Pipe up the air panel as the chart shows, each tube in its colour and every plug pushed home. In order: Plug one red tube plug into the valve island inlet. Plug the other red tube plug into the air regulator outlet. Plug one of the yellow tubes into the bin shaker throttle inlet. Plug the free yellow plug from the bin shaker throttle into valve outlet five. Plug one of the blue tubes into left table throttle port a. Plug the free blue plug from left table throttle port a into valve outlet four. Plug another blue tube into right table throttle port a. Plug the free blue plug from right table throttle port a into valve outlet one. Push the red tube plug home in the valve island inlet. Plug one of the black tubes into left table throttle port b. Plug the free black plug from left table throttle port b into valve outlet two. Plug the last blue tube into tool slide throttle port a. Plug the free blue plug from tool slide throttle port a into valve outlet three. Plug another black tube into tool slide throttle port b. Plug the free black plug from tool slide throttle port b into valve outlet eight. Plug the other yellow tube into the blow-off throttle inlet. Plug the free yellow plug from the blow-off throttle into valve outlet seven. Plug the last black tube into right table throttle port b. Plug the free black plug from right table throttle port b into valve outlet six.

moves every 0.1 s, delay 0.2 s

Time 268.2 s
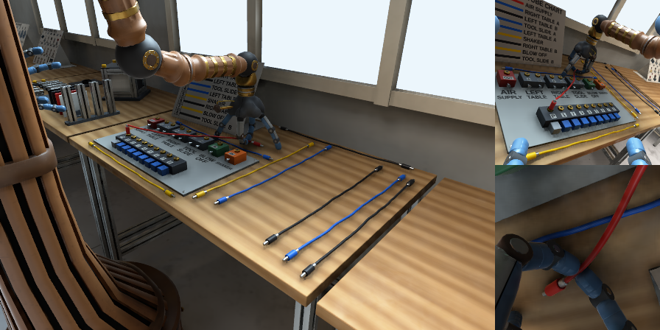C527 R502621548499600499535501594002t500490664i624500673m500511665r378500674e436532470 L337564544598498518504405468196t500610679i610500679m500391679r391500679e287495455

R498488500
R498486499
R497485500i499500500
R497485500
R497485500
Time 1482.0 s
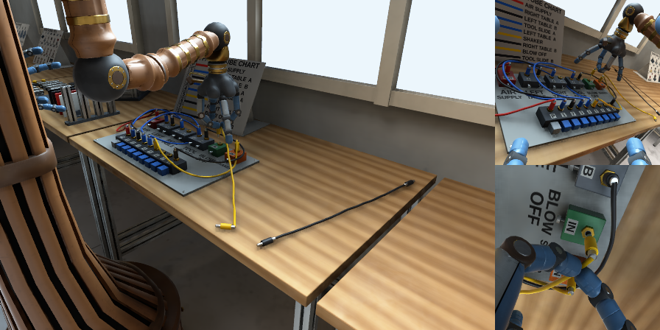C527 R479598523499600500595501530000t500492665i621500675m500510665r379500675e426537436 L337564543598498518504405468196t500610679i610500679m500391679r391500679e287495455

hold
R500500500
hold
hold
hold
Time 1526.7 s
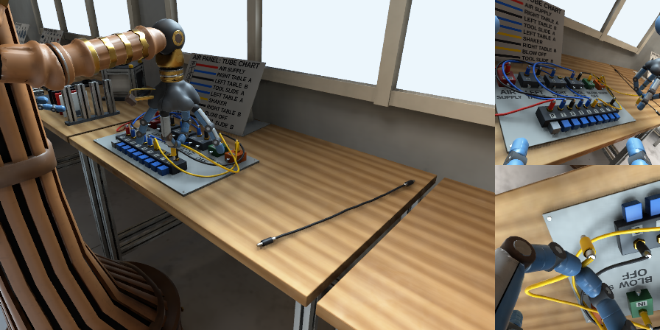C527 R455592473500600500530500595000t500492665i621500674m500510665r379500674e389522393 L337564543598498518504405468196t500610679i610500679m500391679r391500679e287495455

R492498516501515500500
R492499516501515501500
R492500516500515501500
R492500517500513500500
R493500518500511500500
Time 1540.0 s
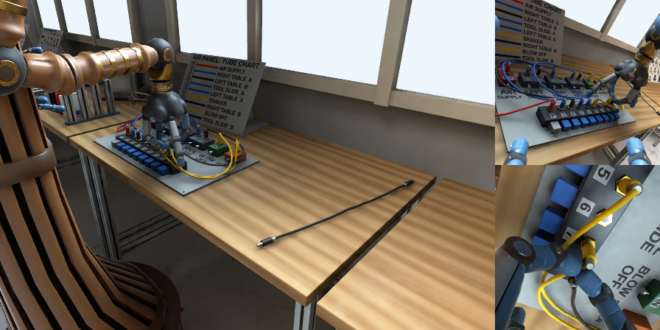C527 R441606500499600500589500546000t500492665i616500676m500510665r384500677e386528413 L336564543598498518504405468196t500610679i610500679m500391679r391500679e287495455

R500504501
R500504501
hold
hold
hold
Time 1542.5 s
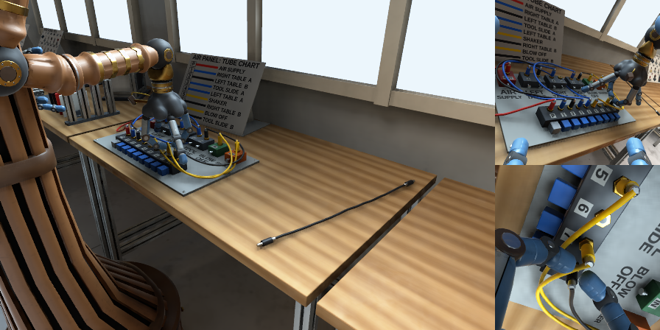C527 R441606501499600500589500546013t500484663i643500661m500516663r355500658e386528414 L337564543598498518504405468196t500610679i610500679m500391679r391500679e287495455

R501497500i503500497
R501494500
R501492500
R501492500
R500494500
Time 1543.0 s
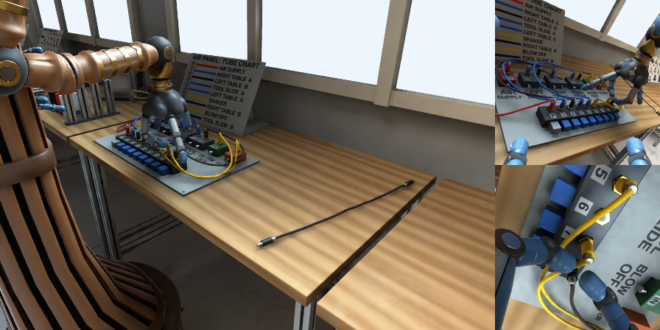C527 R441604500499600500589500546013t500484663i646500657m500516663r354500657e386528413 L337564543598498518504405468196t500610679i610500679m500391679r391500679e287495455

hold
hold
hold
R501500502t500505500m500495500
R500500503
R500500503t500505500m500495500
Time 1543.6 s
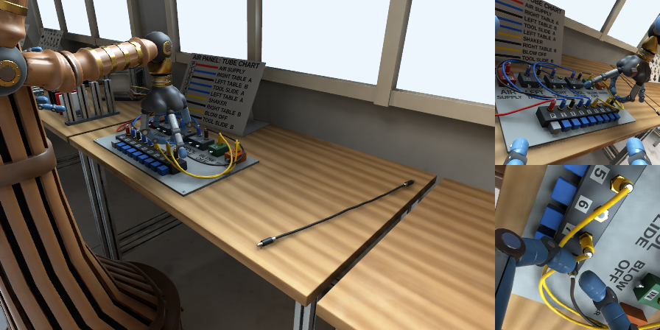C527 R441601500499600500589500546013t500484663i646500657m500516663r354500657e386528413 L337564543598498518504405468196t500610679i610500679m500391679r391500679e287495455

R499500504t500505500m500495500
R499500504t500505500m500495500
R499500504t500500499m500499499
R499500504t500502498i497500503m500496497r503500503
R500500504t500504497i493500506m500494495r507500506
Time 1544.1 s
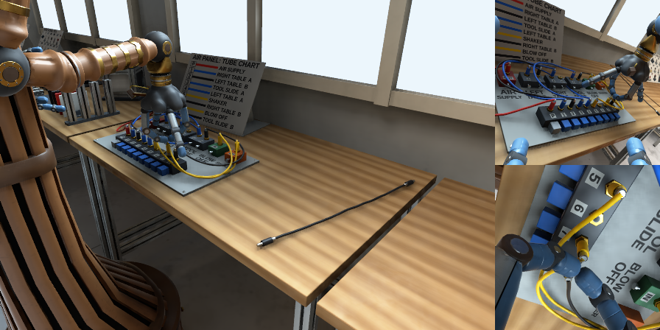C527 R440601502499600500589500546000t500491663i646500657m500509663r354500657e387528414 L337564543598498518504405468196t500610679i610500679m500391679r391500679e287495455

R500499503i493500506r507500506
R500499502i492500506m500495497r508500506
R500500501i492500506r508500506
Ri492500506r508500506
Ri492500505r508500505
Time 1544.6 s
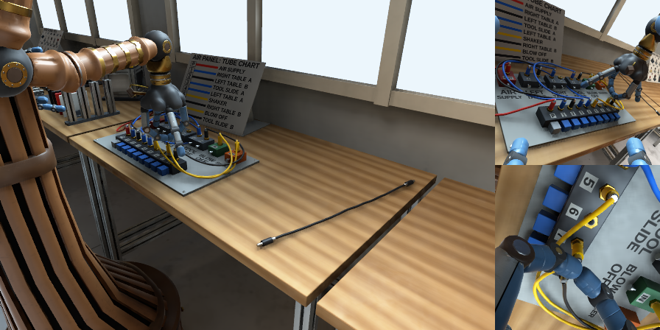C527 R440601504500600500589500546000t500493662i639500663m500508662r361500663e388529415 L337564543598498518504405468196t500610679i610500679m500391679r391500679e287495455

Ri492500505r508500505
Ri493500504r508500505
Ri493500504r508500505
R500501500i494500503
R500503499i495500502
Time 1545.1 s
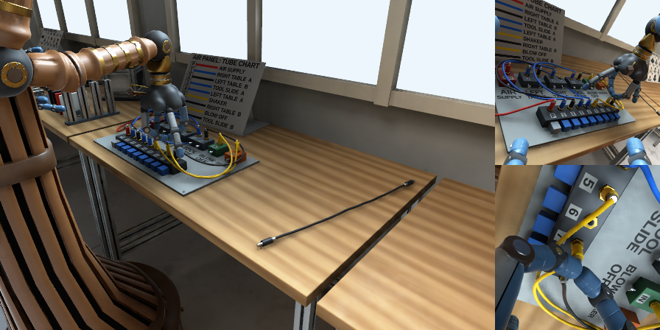C527 R440601504499600500589500546000t500493662i628500671m500508662r373500671e388529415 L337564543598498518504405468196t500610679i610500679m500391679r391500679e287495455

R500504499
R500504500r501500500
R501504500
R501504500
R501504500
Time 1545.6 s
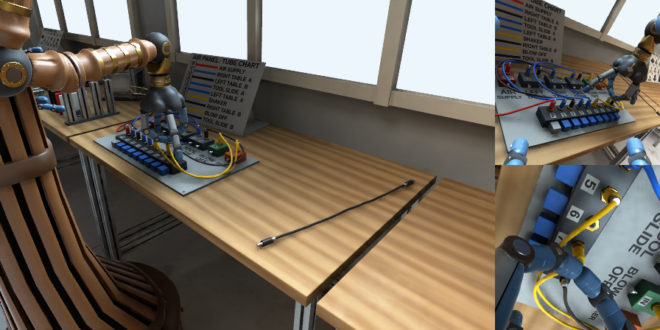C527 R439603504499600500589500546000t500493662i621500674m500508662r379500675e388529415 L337564543598498518504405468196t500610679i610500679m500391679r391500679e287495455

R501504500
R501505500
R501506500
R501507499
R501507499
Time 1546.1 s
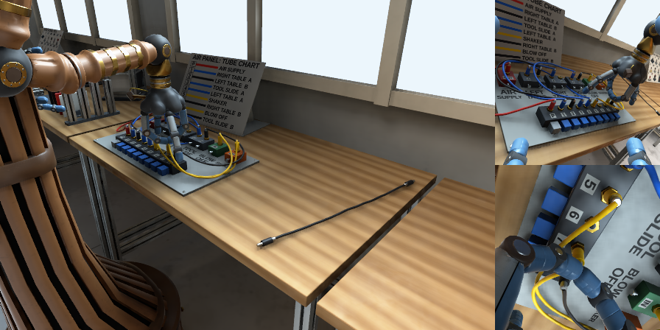C527 R439604504500600500589500546000t500493661i621500674m500507661r379500675e388529415 L336564543598498518504405468196t500610679i610500679m500391679r391500679e287495455

R500507499
R500507500
R500507500
R500507500
R500507499
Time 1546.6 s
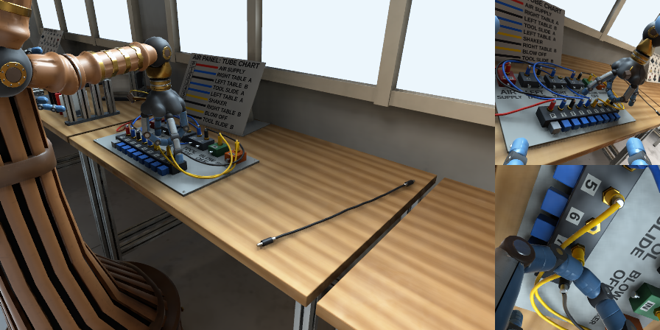C527 R439605504500600500589500546000t500494661i621500674m500507661r379500675e388529415 L336564543598498518504405468196t500610679i610500679m500391679r391500679e287495455

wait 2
R501504500
R501501500
R501496499
R500491499
R500488500
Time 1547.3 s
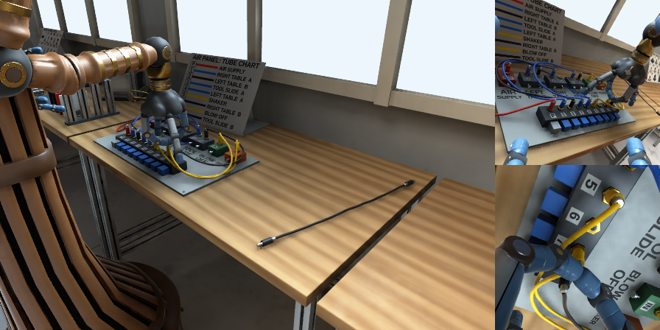C527 R439605504500600500589500546000t500494661i621500674m500507661r379500675e388529415 L336564543598498518504405468196t500610679i610500679m500391679r391500679e287495455

R500488501
R501491501
R501494500
R501497500
hold
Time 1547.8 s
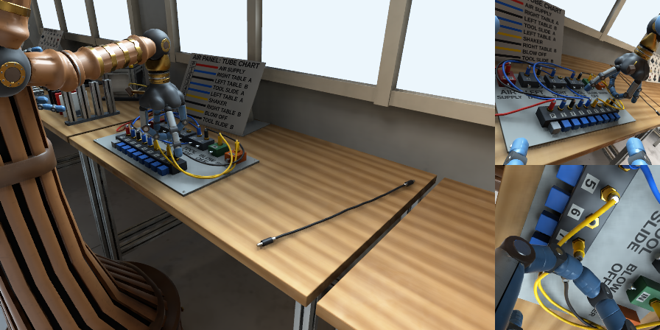C527 R439600504500600500589500546000t500493662i621500674m500507662r379500675e387529414 L336564543598498518504405468196t500610679i610500679m500391679r391500679e287495455

hold
hold
R507495492500497500500t500501499i503500499m500497498r498500499
R514489484500493500500t500496500i511500494m500503500r488500493
R521484476500489500500t500491501i522500486m500509501r480500488
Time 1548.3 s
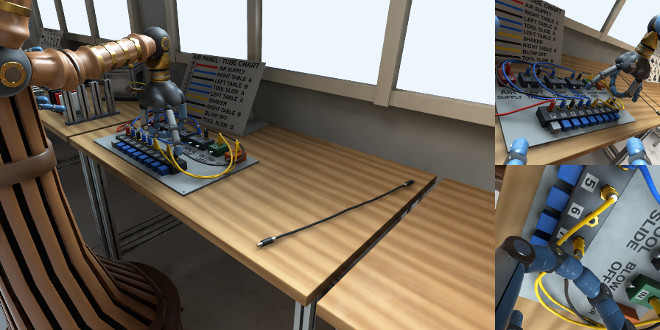C527 R439599503499600500588500547000t500493662i621500674m500507662r379500675e387529414 L337564543598498518504405468196t500610679i610500679m500391679r391500679e287495455

R525483469500486500500t500490501m500510501r478500485
R528484466499485500500i515500488r485500488
R530486467499485500500i507500494
R530492468499485500500
R530497468499484500500m500501500
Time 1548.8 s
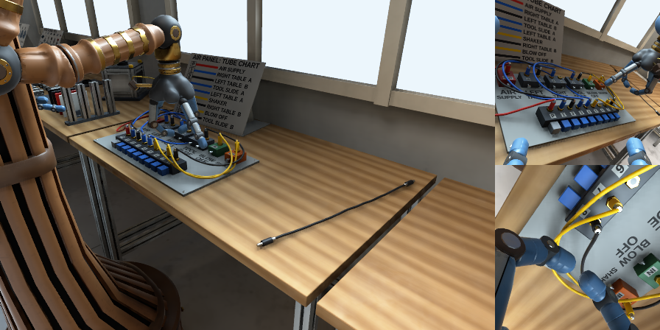C527 R452590488500600500575500566014t500483663i643500660m500516662r356500659e387527408 L337564543598498518504405468196t500610679i610500679m500391679r391500679e287495455

R530502467499484500500
R531504466499484500500
R531505466499483499500
R532506467500483499500
R532506468500484499500
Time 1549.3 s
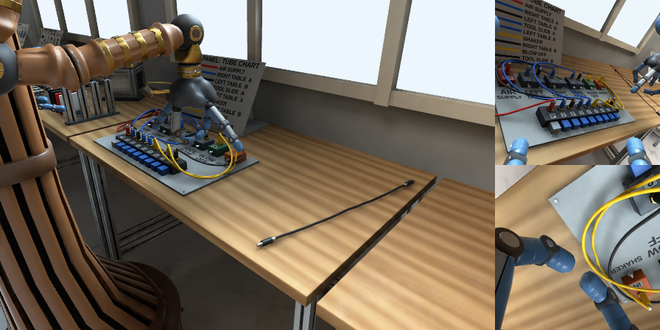C527 R468589469499600500551501586015t500483663i646500657m500518663r354500657e390526403 L337564543598498518504405468196t500610679i610500679m500391679r391500679e287495455

R532505469499484499500
R532506469499483500500
R532506468499483500500
R532506468499484499500
R532506469500484499500
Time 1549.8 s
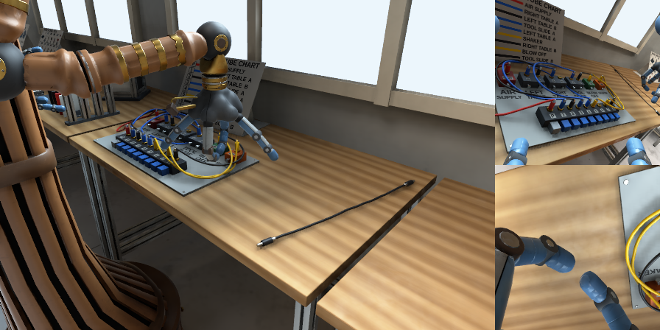C527 R485593451499600500520500598015t500483663i646500657m500518663r354500657e396526400 L337564543598498518504405468196t500610679i610500679m500391679r391500679e287495455

R531507468500483499500
R531509466499483499500
R532513465499483499500
R533517464499483499500
R532519465499483499500
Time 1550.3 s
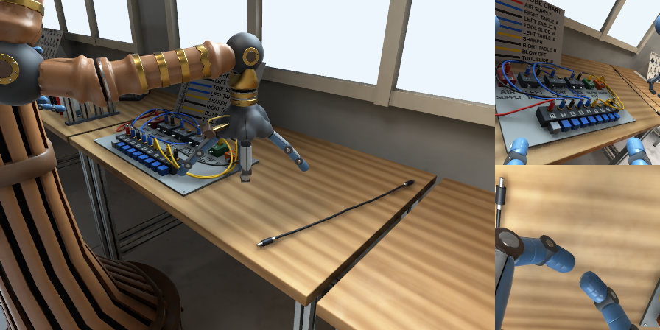C527 R503597433499600500488500599015t500483663i646500657m500518663r354500657e404528398 L337564543598498518504405468196t500610679i610500679m500391679r391500679e287495455

R529519468499484498500
R524519474499484498500
R518518479499484499500
R513517486499489499500
R508517491499494498500
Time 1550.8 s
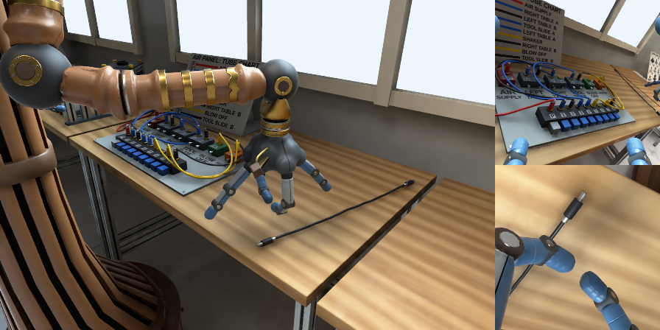C527 R518607416499600500457500590015t500483663i646500657m500518663r354500657e415529397 L337564543598498518504405468196t500610679i610500679m500391679r391500679e287495455

R506516494500496498500
R505514495500497499500
R503511498499498499500
R501507499499499499500
R500504500
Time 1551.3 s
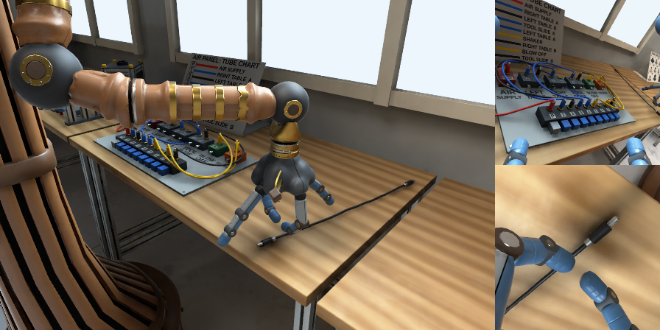C527 R522616411500600500447500585015t500483663i646500657m500518663r354500657e420529396 L337564543598498518504405468196t500610679i610500679m500391679r391500679e287495455

hold
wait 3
R500499501
hold
R499499501
hold
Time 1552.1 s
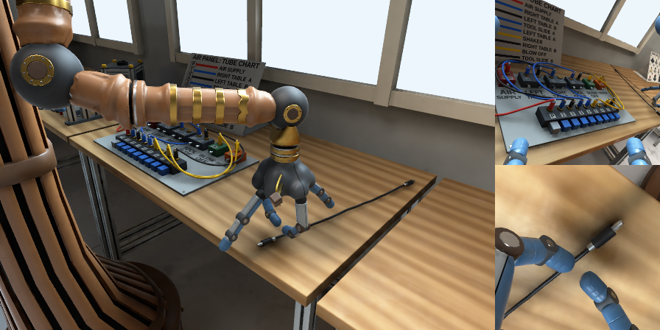C527 R522618411500600499447501585015t500483663i646500657m500518663r354500657e420529397 L337564543598498518504405468196t500610679i610500679m500391679r391500679e287495455

R500499501
hold
R500500502
R500502502
R501505502
R501507501
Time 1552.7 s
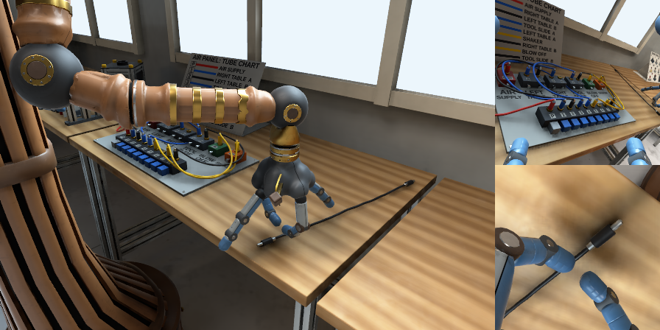C527 R522618411500600499447501585015t500483663i646500657m500518663r354500657e420529396 L337564543598498518504405468196t500610679i610500679m500391679r391500679e287495455

R501507501
R500507500
R500506500
R500505501
R500504502
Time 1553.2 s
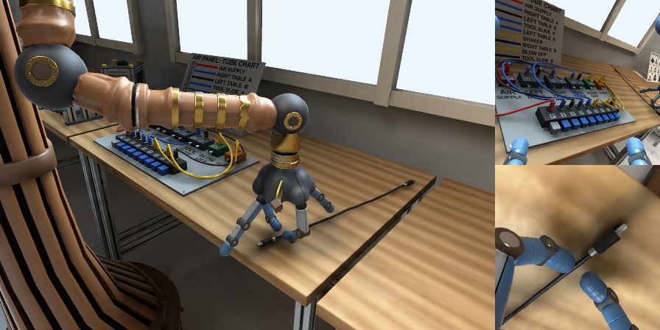C527 R523622411500600499447501585015t500483663i646500657m500518663r354500657e421529398 L337564543598498518504405468196t500610679i610500679m500391679r391500679e287495455

R500503502
R500503501
hold
R500501501
hold
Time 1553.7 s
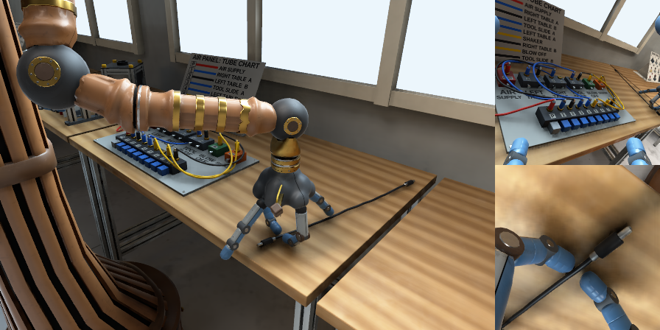C527 R523624411500600499447501585015t500483663i646500657m500518663r354500657e422530398 L337564543598498518504405468196t500610679i610500679m500391679r391500679e287495455

hold
hold
R497499505
R495499509500502500500
R494499513500504500500
R492500516500505500500
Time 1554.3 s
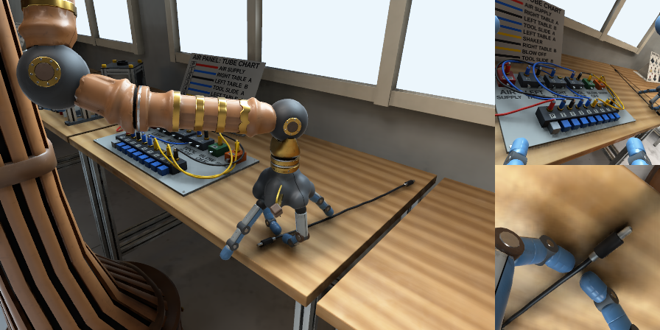C527 R522624412500600499447501585015t500483663i646500657m500518663r354500657e422530398 L337564543598498518504405468196t500610679i610500679m500391679r391500679e287495455

R491500517500505500500
R491500518500504500500
R492499518500504501500
R492499518500505501500
R492499518500505500500
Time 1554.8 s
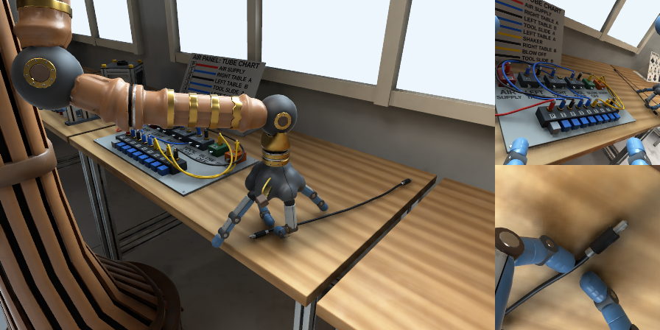C527 R518624420501600499454501589015t500482663i646500657m500518663r354500657e418530400 L337564543598498518504405468196t500610679i610500679m500391679r391500679e287495455

R492500519500505500500
R492500518500505501500
R492500518500505501500
R492500518500504500500
R492499517500504500500
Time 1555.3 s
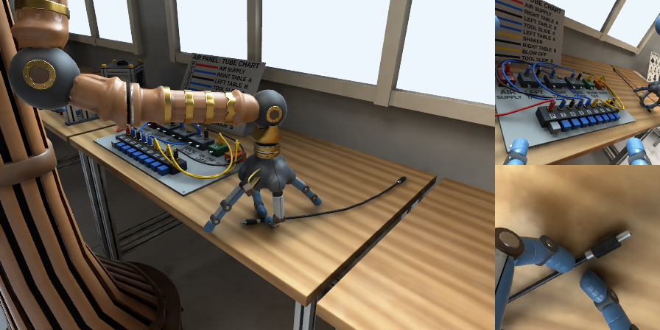C527 R514624429500600499463501593015t500482663i646500657m500518663r354500657e416531402 L337564543598498518504405468196t500610679i610500679m500391679r391500679e287495455

R493500513500504500500
R496500509
R498500505501501500500
hold
hold
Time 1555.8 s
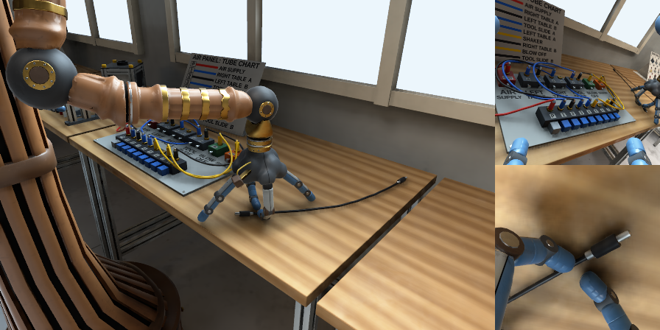C527 R510624437501600499469501595015t500482663i646500657m500518663r354500657e414531403 L337564543598498518504405468196t500610679i610500679m500391679r391500679e287495455

hold
hold
hold
hold
R500500499500502500500
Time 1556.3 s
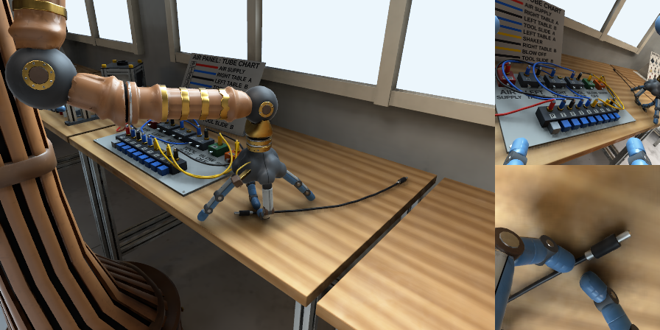C527 R510624437500600500470500595015t500482663i646500657m500518663r354500657e414531403 L337564543598498518504405468196t500610679i610500679m500391679r391500679e287495455

R501500498500504500500t500503498i497500503m500497498r502500502
R501500498500506500500t500502500i500501500m500498500r500500501
R501499498499507501500t500501499i500500501m500499499
R499499499499506500500t500502499i496500503m500497498r505500504
R496500501500504500500t500500501i501500499m500500501r500499500
R492500502500503500500t500502499i499500501m500498499r502500501
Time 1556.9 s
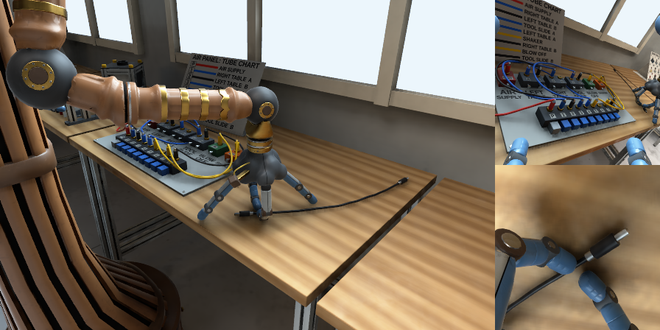C527 R510624436500600499478501598012t500484662i645500658m500516662r354500658e414531404 L337564543598498518504405468196t500610679i610500679m500391679r391500679e287495455

R490500503500502500500t500502499i499500500m500497499r507500505
R488500503t500500501i504500496m500500501r498500498
R486499503500501500500t500501500i502500498m500498500r499500500
R484499504t500499501i505500496m500501502r494500495
R482500504500501501500
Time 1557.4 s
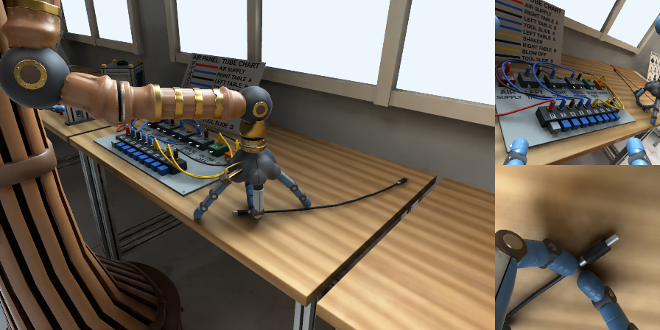C527 R506624437500600499483501599007t500486661i641500662m500513661r360500662e411530402 L337564543598498518504405468196t500610679i610500679m500391679r391500679e287495455

R480500504
R478500505500501500500
R476501505r497500497
R474501505501501500500r497500497
R471501505501501501500r497500497
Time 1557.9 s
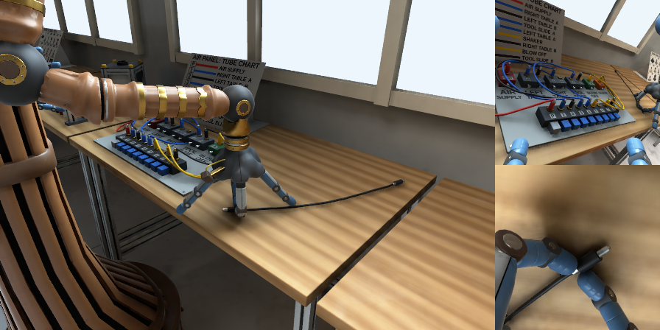C527 R496624439500600499485501599009t500486662i646500658m500514663r359500662e404527397 L337564543598498518504405468196t500610679i610500679m500391679r391500679e287495455

R470501505500501501500
R475501504t500500501
R483501503r496500496
R491501502r495500495
Rr494500494
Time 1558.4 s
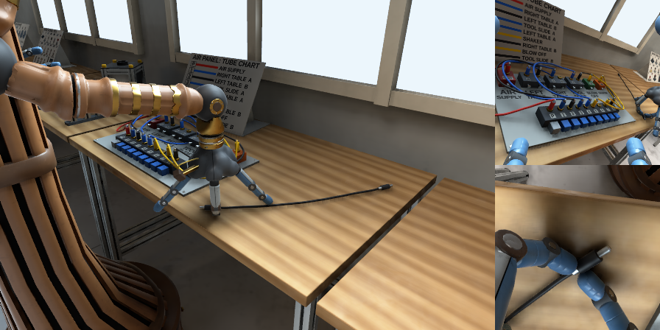C527 R481624441501600499487501599009t500485662i646500658m500514663r360500663e396522390 L337564543598498518504405468196t500610679i610500679m500391679r391500679e287495455

Rt500501500r493500493
Rr492500492
Rr492500491
Rr492500490
Rr494500494
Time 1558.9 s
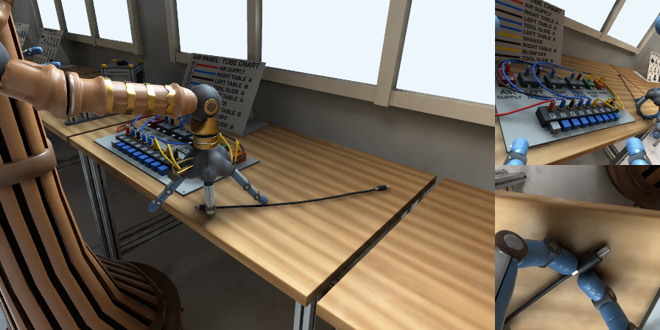C527 R479624441500600499487501599009t500486663i646500658m500514663r359500662e395522389 L337564543598498518504405468196t500610679i610500679m500391679r391500679e287495455

Rt500496500m500504501r497500497
Rt500495500m500505501r498500498
Rm500505500r498500498
Rm500502500
Rt500501500m500500499r497500497
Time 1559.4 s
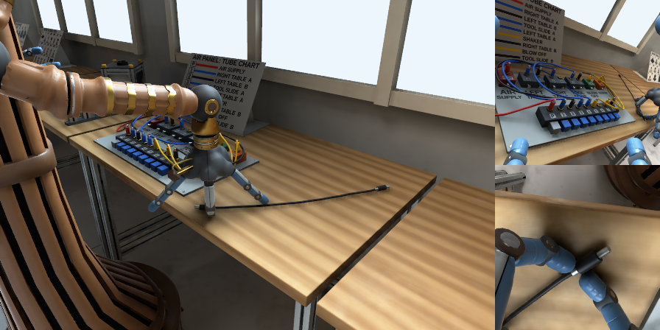C527 R479624441500600499487501599016t500482663i646500658m500518663r357500660e395522390 L337564543598498518504405468196t500610679i610500679m500391679r391500679e287495455

Rt500501500m500499500r496500496
Rr495500495
Rr494500494
Rr496500496
Rr497500497
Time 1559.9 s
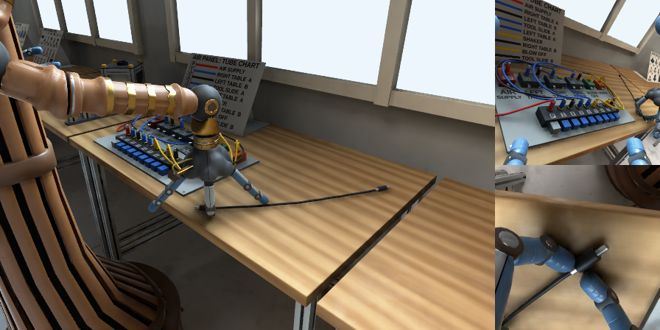C527 R479624441500600499487501599016t500482663i646500658m500518663r357500660e395522390 L337564543598498518504405468196t500610679i610500679m500391679r391500679e287495455

hold
hold
hold
Rr496500496
Rr495500495
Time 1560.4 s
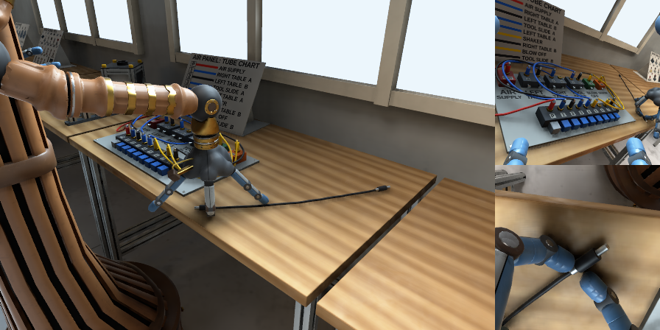C527 R479624441500600499487501599016t500482663i646500658m500518663r357500660e395522390 L337564543598498518504405468196t500610679i610500679m500391679r391500679e287495455

hold
Rr496500497
Rr497500497
Rr497500497
R501500500r499500499
R501498500
R501494500
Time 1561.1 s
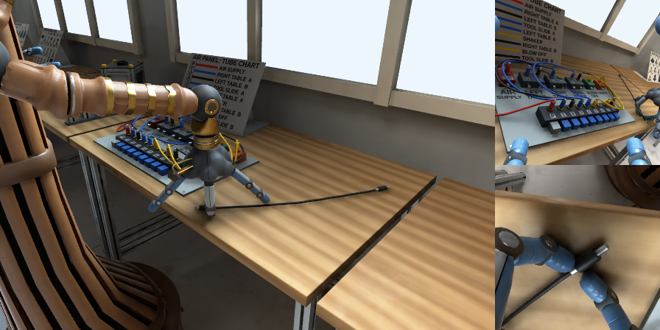C527 R479624441500600499487501599016t500482663i646500658m500518663r354500657e395522390 L337564543598498518504405468196t500610679i610500679m500391679r391500679e287495455

R501489501
R502487501
R503486501500503500500
R504487501500507500500
R507487502500511500500
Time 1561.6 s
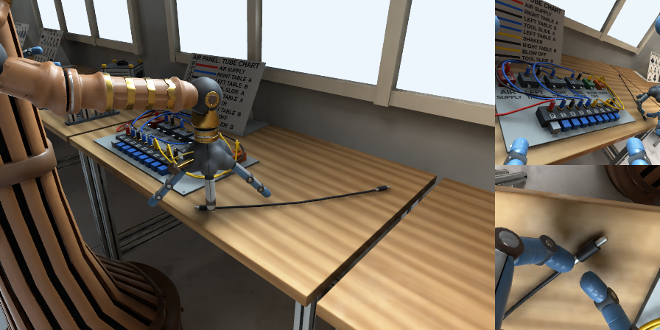C527 R479619441500600499487501599016t500482663i646500658m500518663r354500657e394521389 L337564543598498518504405468196t500610679i610500679m500391679r391500679e287495455

R512487503500515500500
R518488505500518501500
R522489506500518501500
R526490508499518500500
R528490508499518500500
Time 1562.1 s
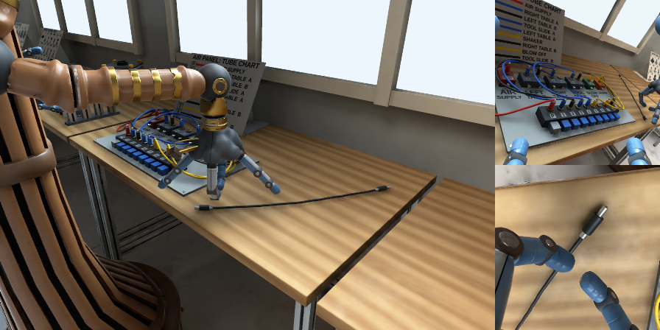C527 R485612442500600500514500599016t500482663i646500658m500518663r354500657e394524395 L337564543598498518504405468196t500610679i610500679m500391679r391500679e287495455

R530491509500518500500
R531492509500518500500
R532493509499517500500
R532494510499517500500
R529495509500518500500
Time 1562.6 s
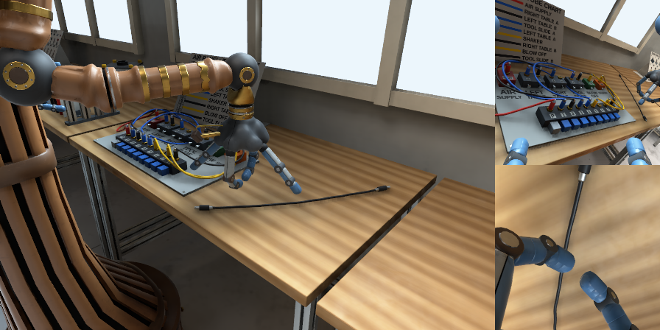C527 R501607446499600500546500589016t500482663i646500658m500518663r354500657e402531410 L337564543598498518504405468196t500610679i610500679m500391679r391500679e287495455

R527495508500518500500
R526496506499518500500
R524497505499518499500
R522498505500518499500
R522499505500517500500
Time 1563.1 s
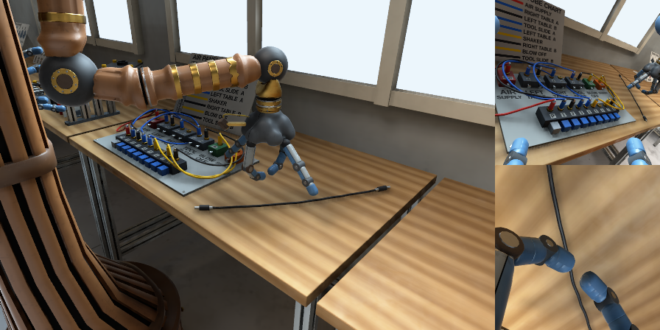C527 R516605450499600500574501568016t500482663i646500658m500518663r354500657e415536424 L337564543598498518504405468196t500610679i610500679m500391679r391500679e287495455

R523500505500517500500
R523500505499518499500
R523500504499518499500
R524499504500518500500
R524499505500518500500
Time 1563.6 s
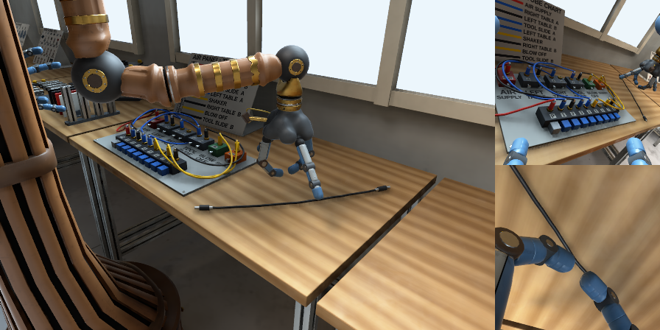C527 R528605453499600500592501539016t500482663i646500658m500518663r354500657e426537434 L337564543598498518504405468196t500610679i610500679m500391679r391500679e287495455

R523500504500517499500
R515500503500512499500
R505499501
R500499500
hold
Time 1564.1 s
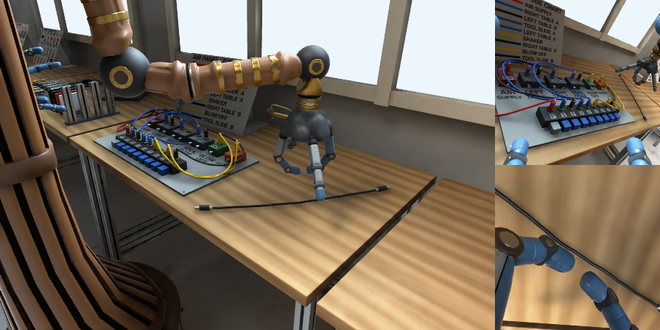C527 R539605455499600501599501512016t500482663i646500658m500518663r354500657e436537443 L337564543598498518504405468196t500610679i610500679m500391679r391500679e287495455

hold
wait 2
R499499500
hold
hold
R509500502500508500500
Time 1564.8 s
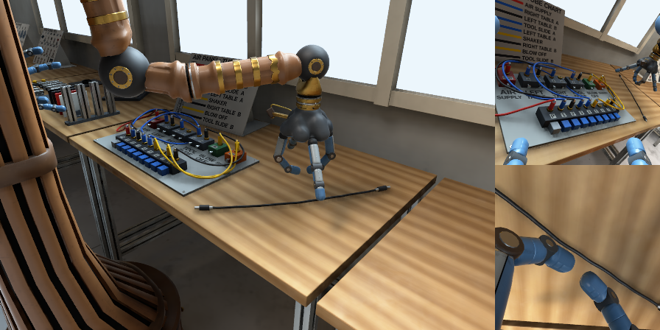C527 R539605455499600501599500512016t500482663i646500658m500518663r354500657e436537443 L337564543598498518504405468196t500610679i610500679m500391679r391500679e287495455

R518500504500515500500
R522500505500518500500
R522501504500518500500
R522501503499518500500
R522501503500518499500
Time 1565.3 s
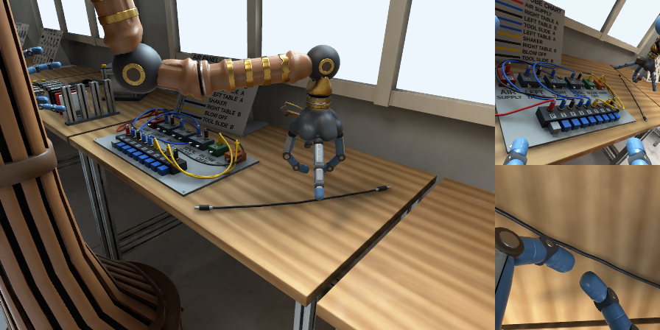C527 R546605456499600501600501490016t500482663i646500658m500518663r354500657e442536447 L337564543598498518504405468196t500610679i610500679m500391679r391500679e287495455

R522500503500518499500
R521500503500518500500
R520500503499518500500
R519500503499518499500
R518499504500517499500
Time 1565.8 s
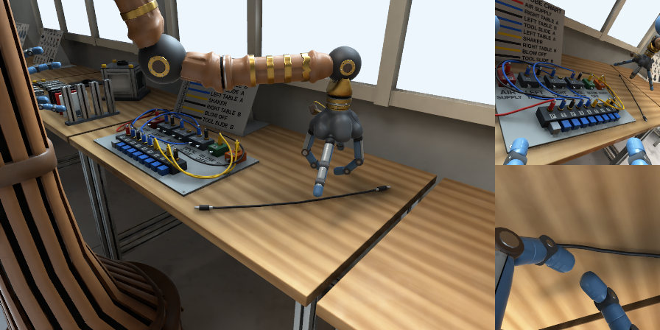C527 R558606458499600501590502457016t500482663i646500658m500518663r354500657e455532454 L337564543598498518504405468196t500610679i610500679m500391679r391500679e287495455

R518499504500517499500
R518499504500516499500
R517500504500515499500
R516501503500513499500
R515502503500511500500
